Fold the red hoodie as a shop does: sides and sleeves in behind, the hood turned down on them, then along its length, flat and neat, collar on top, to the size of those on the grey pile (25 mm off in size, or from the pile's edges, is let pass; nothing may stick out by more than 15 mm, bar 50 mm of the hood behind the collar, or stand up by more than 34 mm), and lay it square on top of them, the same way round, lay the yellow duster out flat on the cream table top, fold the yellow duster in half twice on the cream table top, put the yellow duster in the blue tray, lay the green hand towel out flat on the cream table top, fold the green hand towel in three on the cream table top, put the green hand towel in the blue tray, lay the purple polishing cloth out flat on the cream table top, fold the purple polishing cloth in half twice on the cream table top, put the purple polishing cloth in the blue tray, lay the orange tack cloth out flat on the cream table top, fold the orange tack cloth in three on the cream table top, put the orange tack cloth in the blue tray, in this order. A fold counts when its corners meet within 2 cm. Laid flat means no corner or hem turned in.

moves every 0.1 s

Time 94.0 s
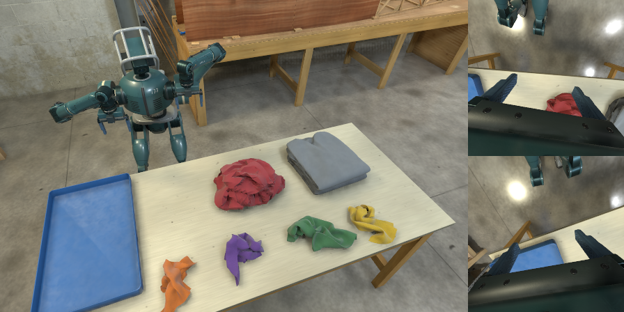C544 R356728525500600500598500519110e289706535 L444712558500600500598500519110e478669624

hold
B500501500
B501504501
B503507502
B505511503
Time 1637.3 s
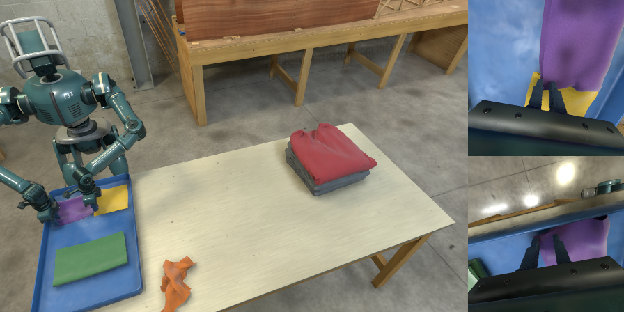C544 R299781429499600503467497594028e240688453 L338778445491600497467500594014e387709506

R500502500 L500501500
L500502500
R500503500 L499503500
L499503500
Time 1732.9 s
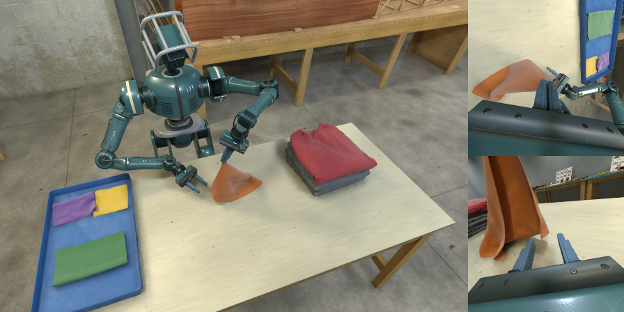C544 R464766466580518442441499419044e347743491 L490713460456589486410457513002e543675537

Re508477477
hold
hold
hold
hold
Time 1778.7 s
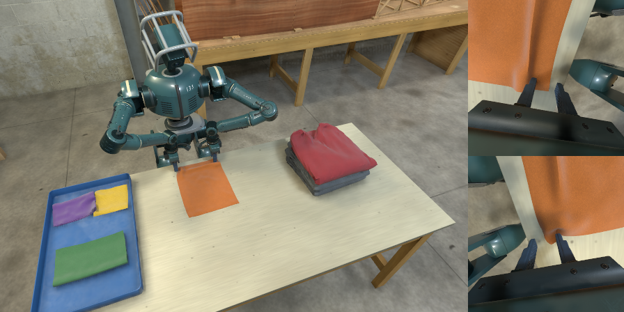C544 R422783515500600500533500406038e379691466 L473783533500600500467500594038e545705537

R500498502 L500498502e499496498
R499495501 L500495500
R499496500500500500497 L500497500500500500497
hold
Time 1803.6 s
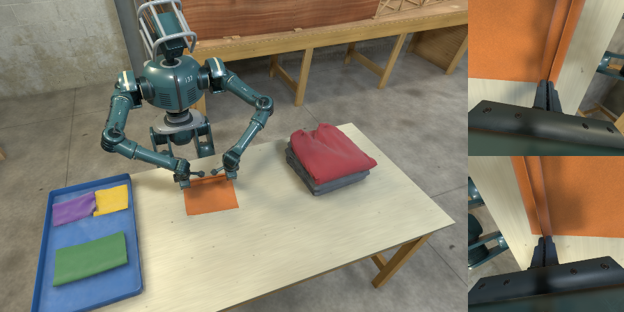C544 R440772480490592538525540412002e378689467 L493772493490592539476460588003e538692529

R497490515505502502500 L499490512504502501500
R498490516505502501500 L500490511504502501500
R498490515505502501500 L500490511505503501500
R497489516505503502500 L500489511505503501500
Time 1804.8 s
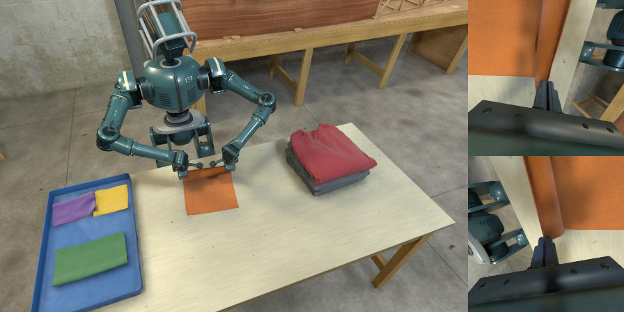C544 R438764491490588546519547414002e375687466 L492763501490588546481453586003e541689531

R500486508493500499500 L500487507493500498500
R500486508493500499500e498481499 L500488507493500498500
R500486507493500499500 L500488506492500498500e509485510
R500487508492500499500 L500489507492501498500
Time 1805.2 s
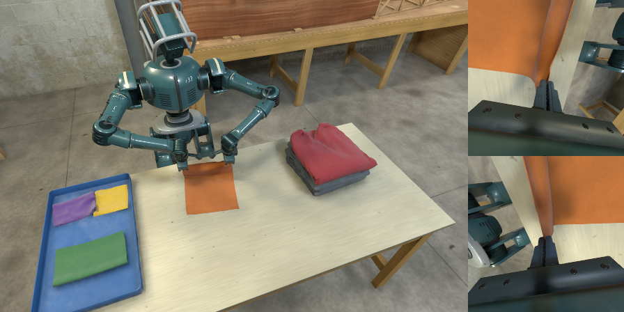C544 R438758495492593536520537409002e373680466 L492758504493593535480464591003e545683536

R499495512492500498500 L498495511492501498500
R497503515492500498500 L497503514492500498500
R497506517492500499500 L497506516492500498500
R497506516491500499500 L497506516492500498500
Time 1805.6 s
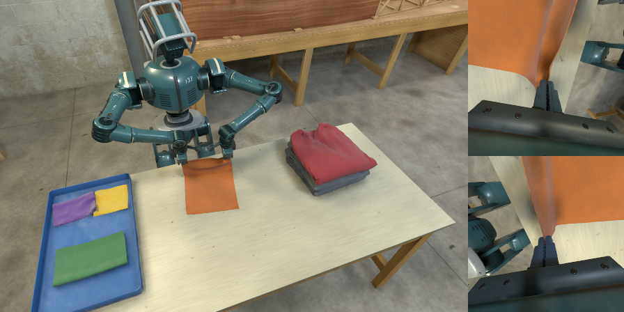C544 R437759501495597523521524405002e374676466 L491759511496597523480476595003e549681542

R497507516491500498500 L497506515491500498500
R497507515492500498500 L496506514492500499500
R498504509 L497504509495500500500
R499501503
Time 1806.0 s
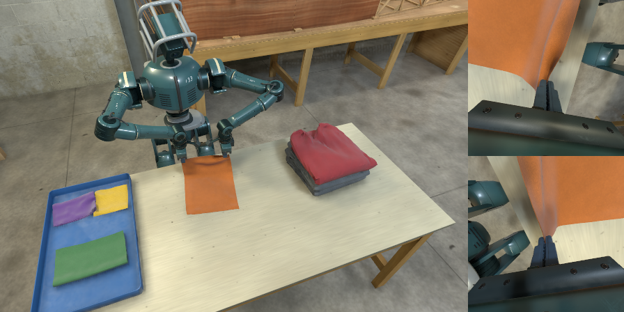C544 R436761506497599514521515403002e378675467 L489761516498599514479486597003e551682546

hold
hold
hold
hold
R503500493 L503500494501500500500
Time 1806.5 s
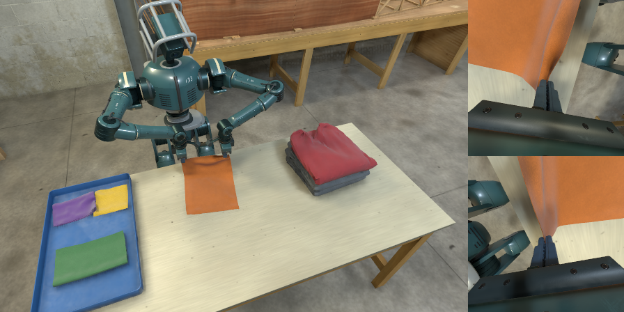C544 R436761506497599515521515403002e378675467 L490761515498599514479486597003e551682546

R506500486501500501500 L505501488503500500500
R507500483503501501500 L506502485503501500500
R506500484503501500500 L506502485503501501500
R506499485502501500500 L506502485503501501500
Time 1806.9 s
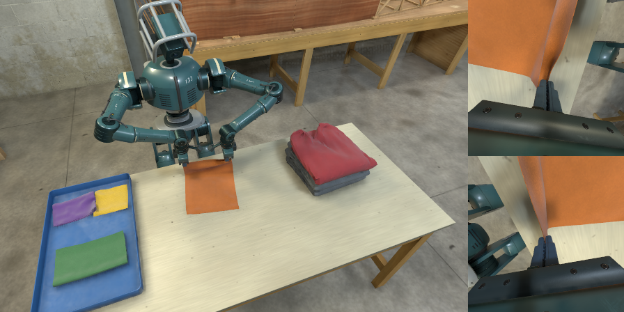C544 R439761499496598518520519404002e377676466 L492762509497598519480481596003e550682544

R506499485502501501500 L506503485503500500500
R504503485503500501500 L505505486503500500500
R503506485504500500500e501505500 L503507487503500501500
R502506485504500500500 L503507486503500501500
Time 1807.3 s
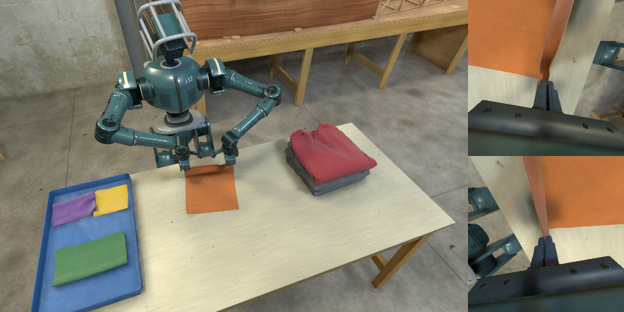C544 R441762492495597523519524405002e377678466 L494764503496597524481476595003e547684540

R502506486503500501500 L503507486503500500500
R502507486503500501500 L502507487503500500500
R502507486503500501500 L502508488504500501500
R502508487503500500500 L502509489503500501500
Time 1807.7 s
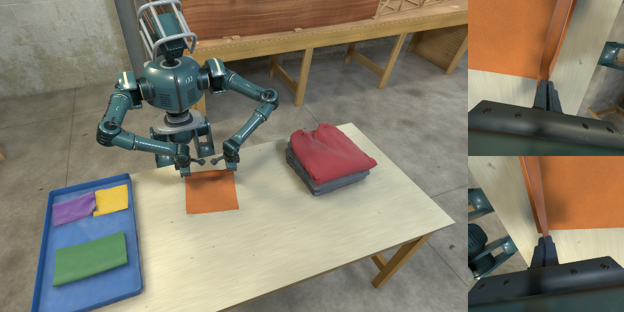C544 R442765486494596528519529406002e377681466 L495767497495595529481470594003e544687535

R501511488503500500500 L502510491503500500500
R501512489503500501500 L501510492503500500500
R501512490503500501500 L502510492503500500500
R502511490503500500500 L502511491503500500500
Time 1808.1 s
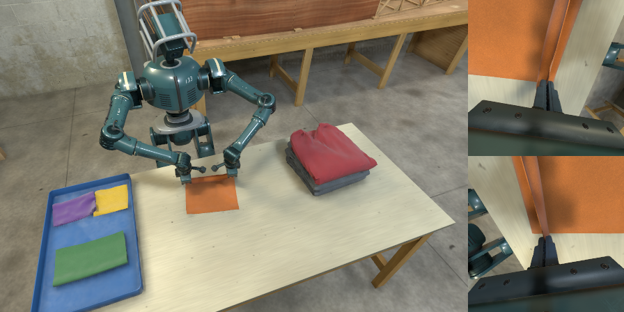C544 R443770481493594533519534408002e379686466 L496772493494594534481466592003e540690531

R501511490502500500500 L502511491502500500500
R501512491501500501500 L502511494501500500500
R500513494501500501500 L502511496501500500500
R500512495 L501510497
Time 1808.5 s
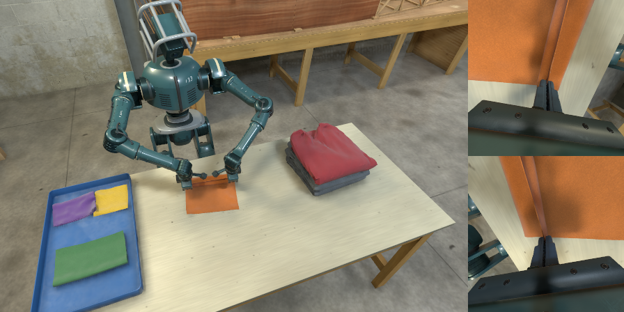C544 R444775478493593535519536409002e381690467 L497776490494593536481464591003e537693528

R500512496501500500500 L500510497501500500500
R500513496 L501511496
R500512496 L501510496
R500507498 L500506498
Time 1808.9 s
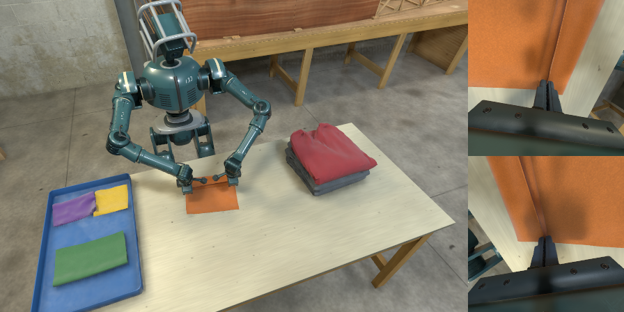C544 R444781476493593536519537409002e382694468 L497781489493593537481463591003e535696527

R500502499
hold
hold
hold
R500500500502500501500 L501499498502500501500
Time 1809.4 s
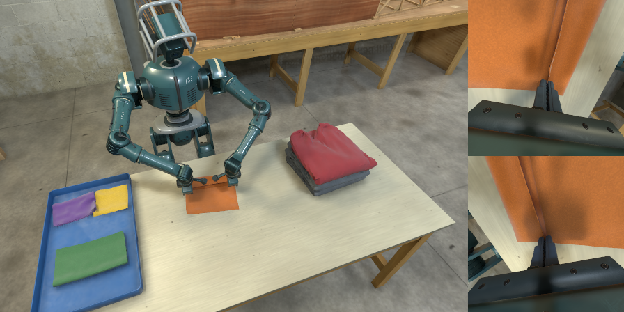C544 R444781476493593536519537409002e382694468 L497781489494593536481463591003e535696527

R500500499503500501500 L501497496503500501500
R500499499504500500500 L500496496504500501500
R500498499504501500500 L501495496504500501500
R500499498504501501500 L501497494504500501500
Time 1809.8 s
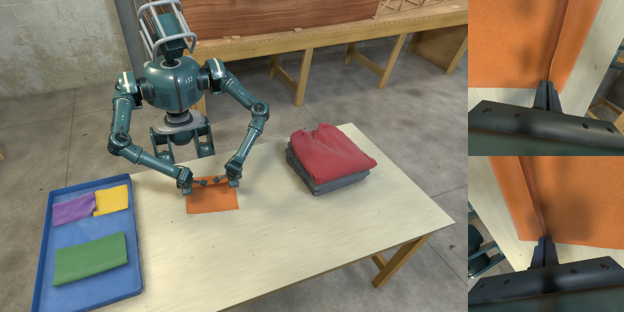C544 R444780476492590542517543411002e383696468 L497779487491590542482457588003e532697525

R501499497504500501500 L501499492504501500500
R500500496504500501500 L502500491505501500500
R500500496505500501500 L502500491505500501500
R501501497504499501500 L502502492504500501500
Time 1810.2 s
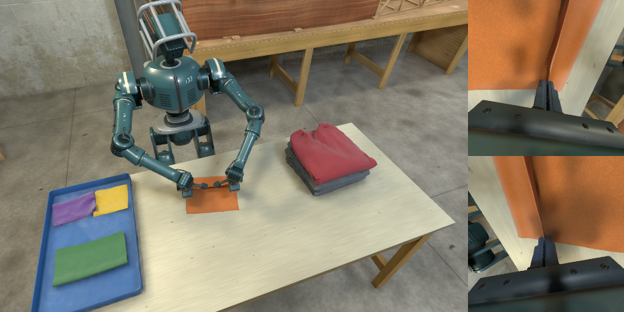C544 R444780474491587548517549415002e385698469 L498779483490587548483451585003e527699521

R501503496503500501500 L501505493503500500500
R500504495503500501500 L501506493503500500500
R500503496503500500500 L501505493503500500500
R500502498502500500500 L500503496
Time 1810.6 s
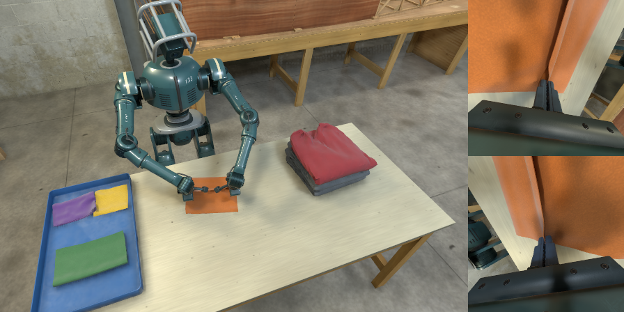C544 R444782472490585552516553417002e388701470 L498782480490585552483447583003e520702517

L500501498
hold
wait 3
R500500499
hold
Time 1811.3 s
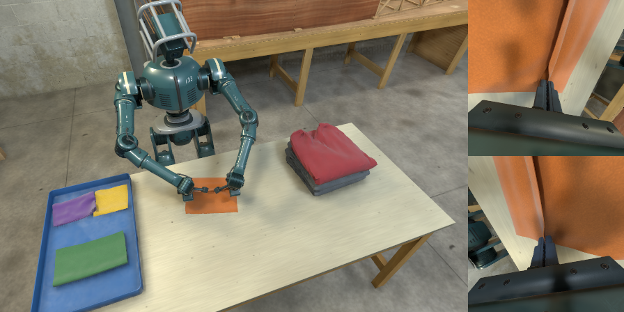C544 R444782472490585552517553417002e388701470 L498782480490585552483447583003e519703517

hold
R500500500
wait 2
R500499501500500500524 L500500502500500500523
R499499502 L500499503
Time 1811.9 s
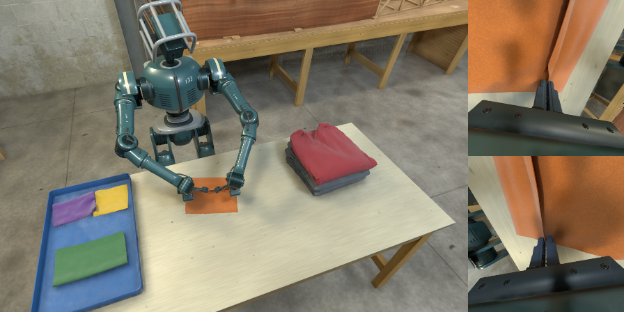C544 R444782472490585552517553417004e388701470 L498782480490585552483447583003e520702517

R499498502 L500497502
R500498502 L499497502
R500498502 L498498503
R500498502 L499498503
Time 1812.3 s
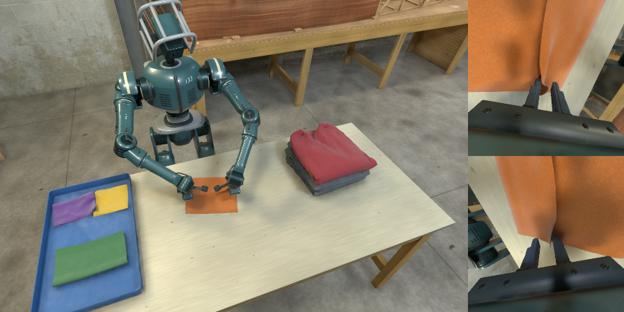C544 R444781473490585552516553417026e387700470 L498781481490585552483447583025e522702518

R500498502 L500498502
R500498502500500500504 L500498502500500501505
R500496499 L500497498
R500494495 L500495494
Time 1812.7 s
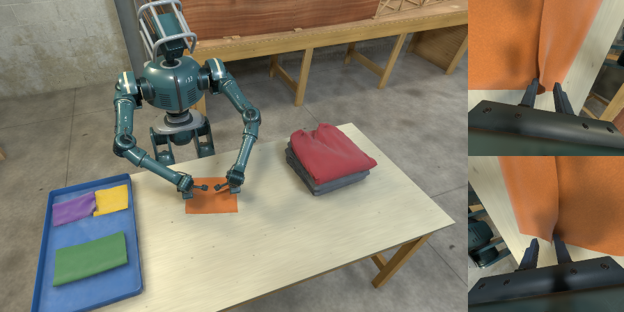C544 R444779473490585552516553417030e387699469 L498779481489585552484447583031e522701518

R501494492 L500494493
R501493493500500500504 L501493493499500499503e495493496
R499490494495501500500 L504490495495502499500
R497487495489503499500 L506487497489504498500
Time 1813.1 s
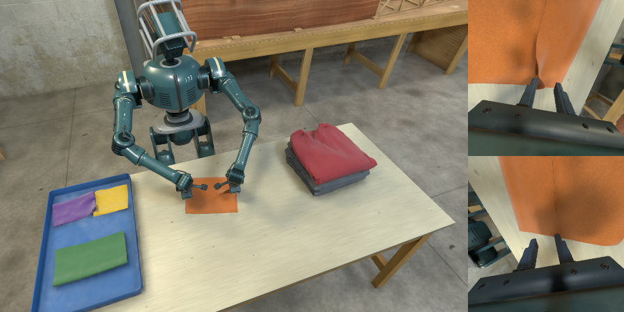C544 R444775470491588547515548414034e386696469 L499775478492588547485452586034e522698518

R496485495487505498500 L507485498486504498500
R495484495486505498500 L507484499486504499500
R491485498486503498500 L508485503486503499500
R488485501486502498500 L511485507485503498500
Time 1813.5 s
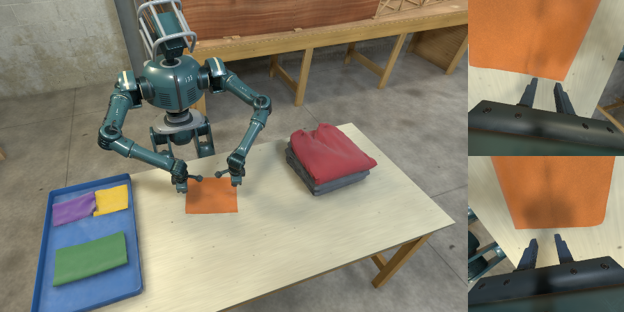C544 R441769469497596528511528405034e377686466 L503768479497596527489473596034e535689525

R487485503485502499500 L511484509485502499500
R487485503485502499500e484473501 L510484509486502499500
R487484502486502499500 L511485508486502499500
R488484501487502499500 L510486507487502499500
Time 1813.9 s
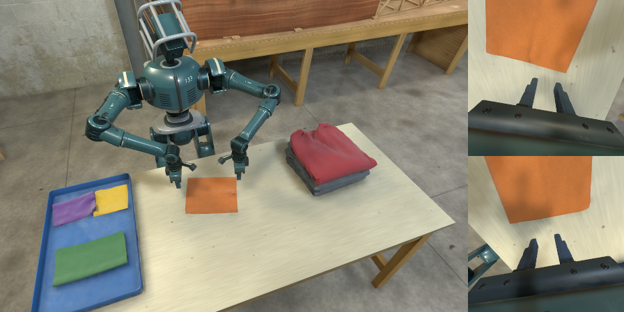C544 R436763470499600508509508401034e369674467 L507762483499600507491493599034e546683538

R493490501492502499500 L506491504492501499500
R497497501
R499500499 L500501500
hold
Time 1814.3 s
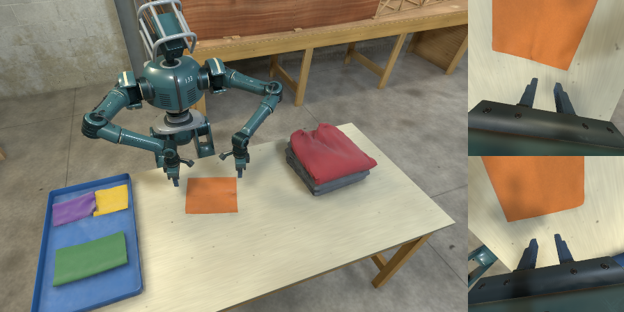C544 R434760470500600501507501400034e366671467 L508760484500600500492500600034e549681542

R501500500
R501505500 L500505500
R500514500e502512500 L500514500e499509499
R499521500e500520500 L500521500e500517500
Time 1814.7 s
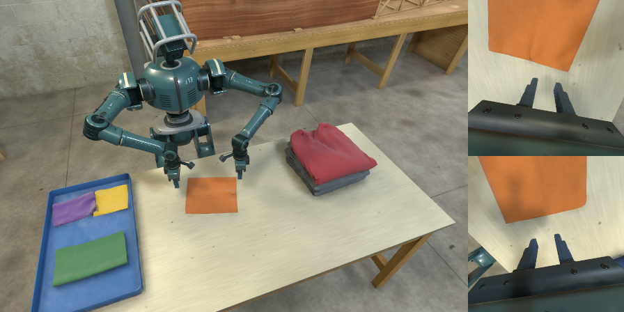C544 R434764470500600501507501400034e367674467 L508765484500600500492500600034e549683542

R500522500e500522500 L500522500e500522500
R500519500e500520500 L500518499e501520501
R500512500e499514500 L500512500e501514501
hold
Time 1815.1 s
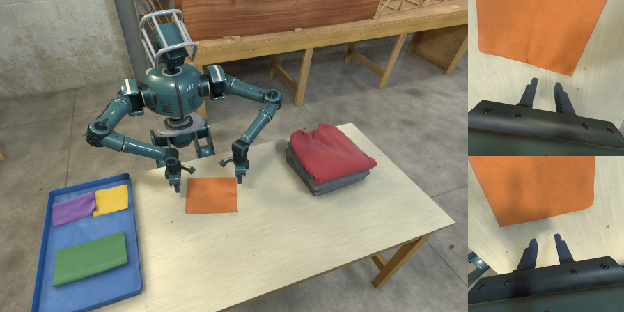C544 R434771470500600501507501400034e367682467 L508771484500600500492500600034e549692542

hold
hold
R500501500
hold
R502501497500500500491 L499501495500500500491
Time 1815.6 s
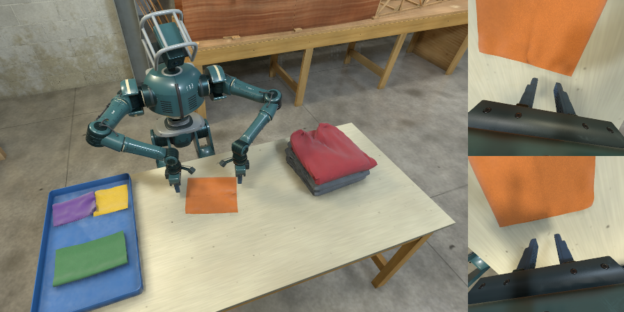C544 R434771470500600501507501400034e367682467 L508771484500600500492500600034e549692542

R506504488 L497503483
R509505481 L496504473500501501500
R510505478 L496504469
R510504478500501500500 L496504469500501500500
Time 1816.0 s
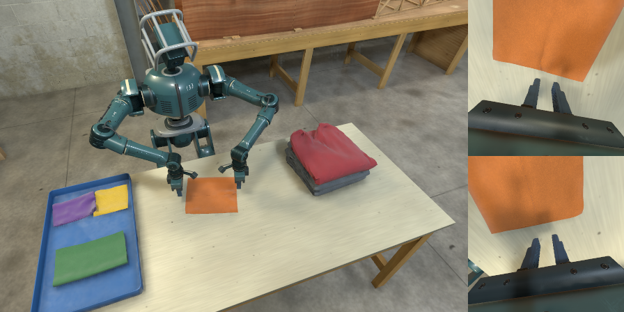C544 R437773463500600501507501400025e370685466 L507773473499600500493500600025e544694535

R510503479 L496504469
R511503480 L496504470
R510504479 L496503470500501500500
R510504479500501500500 L496503469
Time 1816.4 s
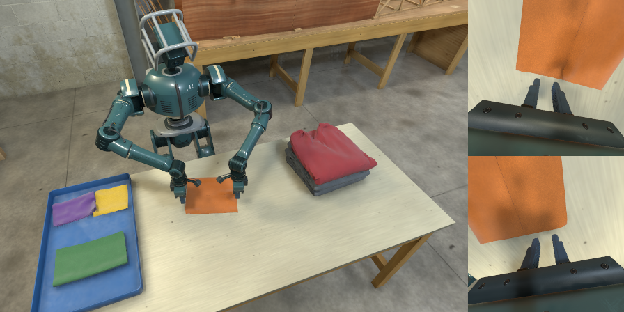C544 R442774453500600501506501400025e375688466 L505774460499600501494499600025e535697525

R509504479 L496505469
R509505480 L496505469
R509505480 L497504469500501500500
R507505482 L498503474
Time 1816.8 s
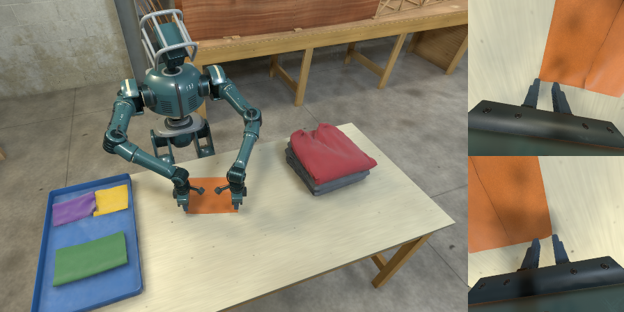C544 R446777444500600501505501400025e381692466 L504776446499600502495498600025e521701515

R504502490 L498502487
R501501498500501500500 L500501497
hold
hold
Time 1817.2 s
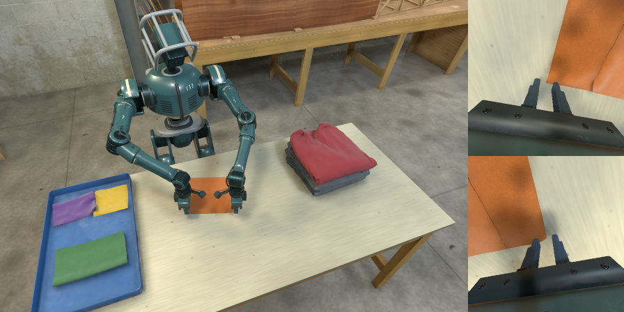C544 R447777442500600502505502400025e383693467 L504777443499600502495498600025e517702513

R500505500 L499505499499500499500
R500510499 L499510500
R500513499 L499513500
R500512499 L500512500500500499500
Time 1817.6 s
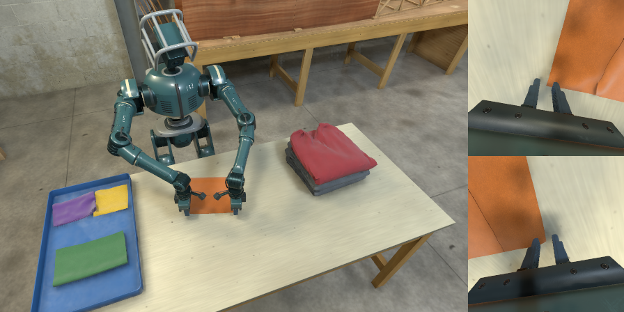C544 R447781442500600502505502400025e384695467 L503781442500600501495499600025e516704513

R500508500 L500508501
R500504500 L501504500
R500503500 L501503500
R500503500 L500503500
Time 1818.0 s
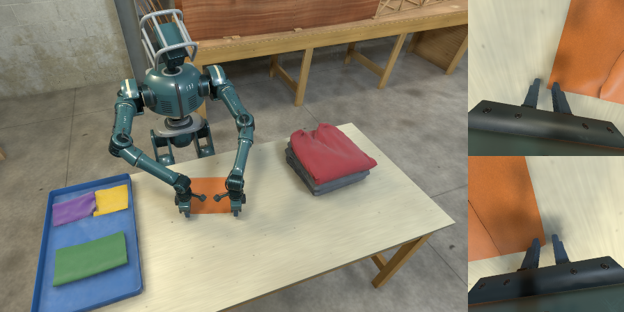C544 R447783442500600502505502400025e384697467 L503783443501600501495499600025e515706513

R500502500
hold
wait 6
R500501500 L500501500
R500502500 L500502500
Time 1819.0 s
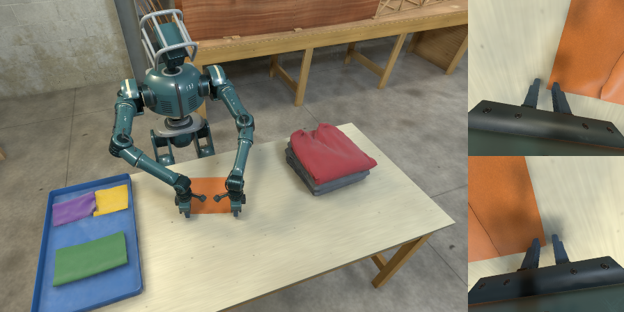C544 R447784442500600501505501400025e385697467 L503784443501600501495499600025e515706513

R500503501 L500503500
R500504501 L500503500
R500504500 L500504500
L500504500
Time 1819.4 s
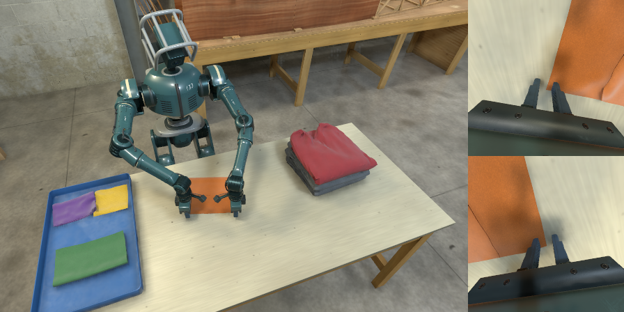C544 R447785442500600501505501400025e385698467 L503785443501600501495500600025e514707513

L500505500
hold
R500504501500500500496 L500504501500500500497
R500504502
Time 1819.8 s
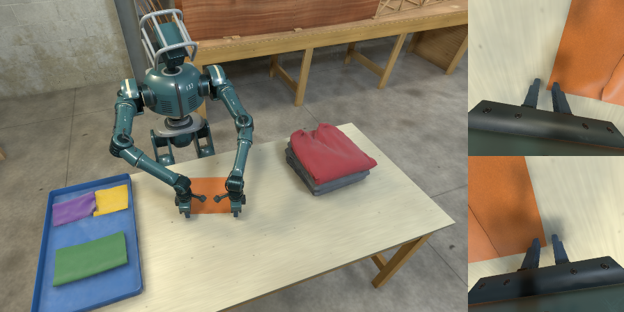C544 R447785442500600501505501400024e385698467 L503785443501600501495499600024e514707513

R500504501500500500496 L500504502500500500495
R500504502 L500504502
R500504502500500500497 L500504502500500500496
R500504502 L500504503
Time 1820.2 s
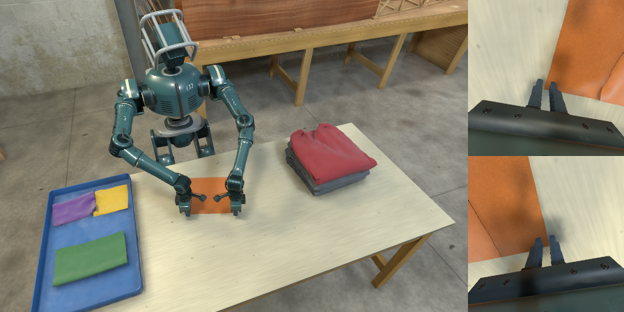C544 R447785443500600502505502400015e384698467 L503785443501600501495499600014e515706513

R500504502500500500496 L500504502500500500497
R500503503 L500504503
R499504502500500500497
R499504503 L500504503
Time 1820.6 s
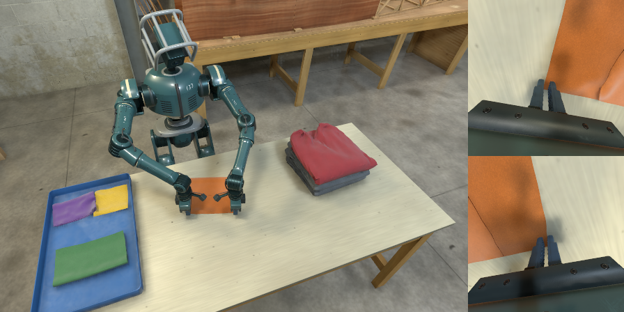C544 R448785443500600501505501400007e384697467 L503785444501600500495500600011e517706514

R499504503501500500497 L500504503501500500495
L501504503
R499504502 L501504502
hold
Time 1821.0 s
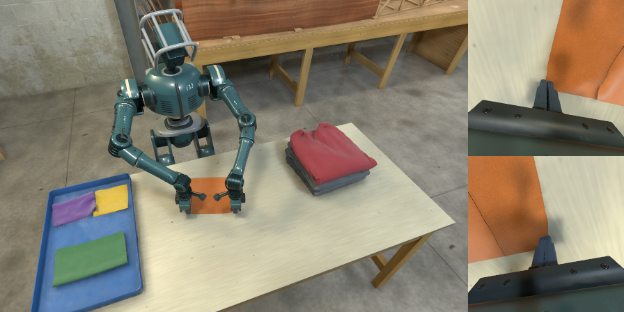C544 R447785444501600502505502400000e384697467 L503785445501600501495499600002e517706514

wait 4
L501505502
hold
hold
R499502501501500501512 L501503502501500500510
R499501501 L501501502502500501500
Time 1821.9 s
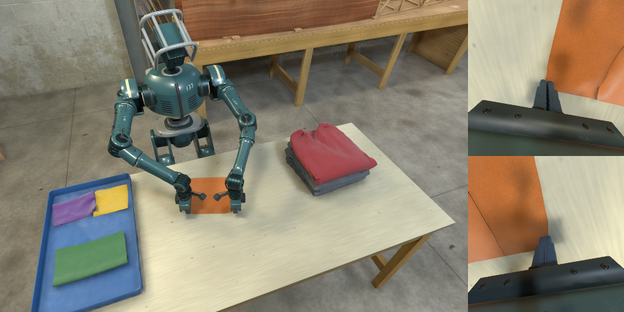C544 R447784444500600502505502400000e384697467 L503785445501600501495499600006e518706514

R500500500 L501499501502500501500
R500499500501501500533 L500498500502500500531
R500498500
R499498499501500500500 L500498499
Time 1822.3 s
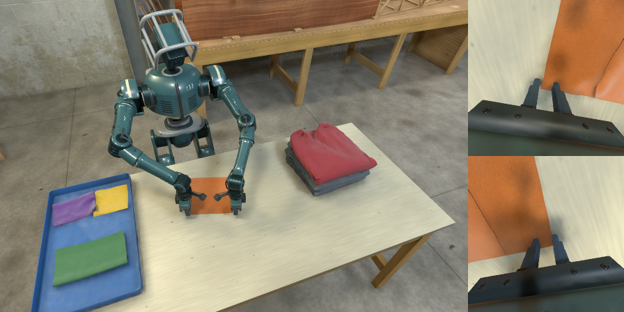C544 R447784444500600503504503400030e384697467 L503784445500600503495497600029e517706514

R500498499
R500498500 L499499500
R501498500 L499499500
R501498499 L500498500
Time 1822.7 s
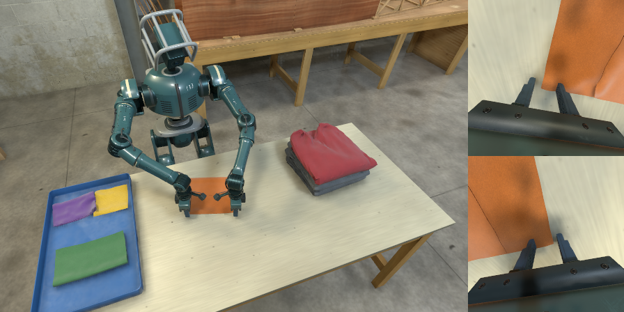C544 R447783444500600504504504400042e384697467 L503783445500600503495497600043e517705514

hold
R500499499 L500499499
L500499499
hold
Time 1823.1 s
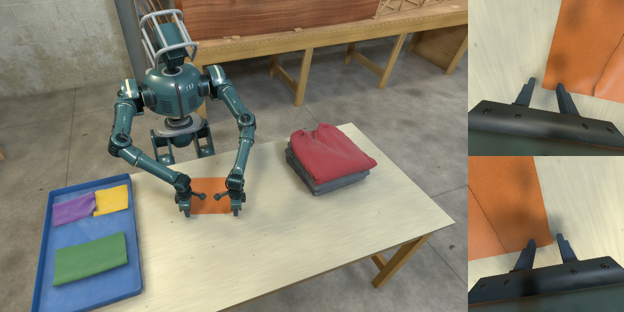C544 R447783444500600504504504400042e384697467 L503783445500600503495497600043e517705514

hold
R499500499
R498501498 L499501500
R498502498 L499502500
R499502498499500500500 L499502500
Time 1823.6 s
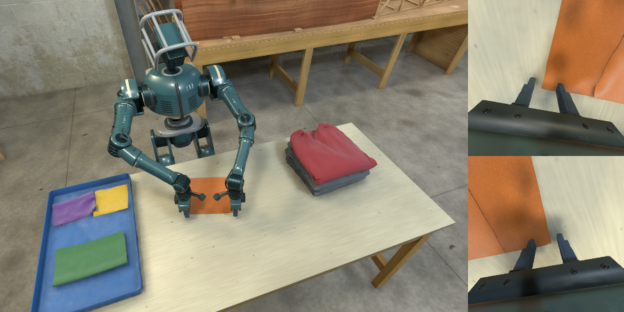C544 R447783443500600504504504400042e383697467 L503783445500600503495497600043e516705514

R499502498 L499502500
R499502498 L499502499
R499502498
L500501500
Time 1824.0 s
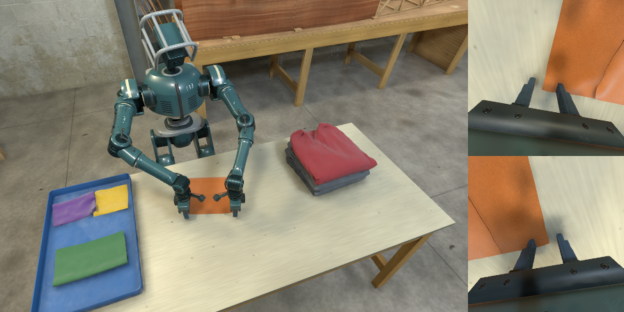C544 R446784442500600503504503400042e383697467 L503784445500600503495497600043e516706513

hold
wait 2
R500501500 L500501500
R500503500 L500503500
R500504500 L499504500
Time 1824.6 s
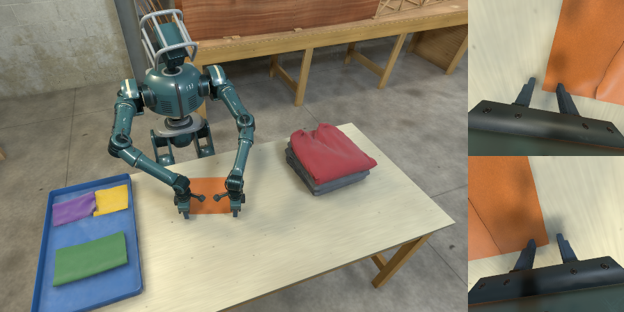C544 R446784442500600503504503400042e383698467 L503784445500600503495497600043e515706513

R500503500 L500504500
R500503500 L500504500
R500504500
L500504500500500501500
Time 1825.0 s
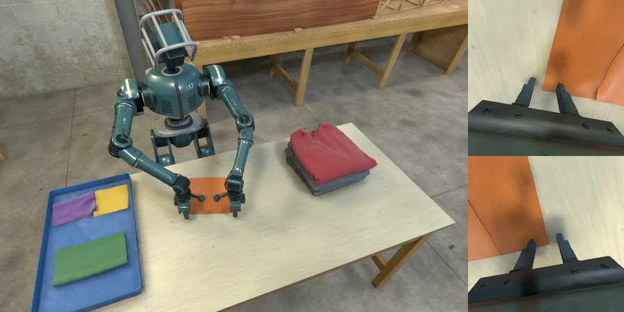C544 R446785442500600503504503400042e384698467 L503785445500600503495497600042e515707513

R500504500500500500496 L500504501500500501496
R500504501
R499504501500500500496 L500504502500500500496
R499504501
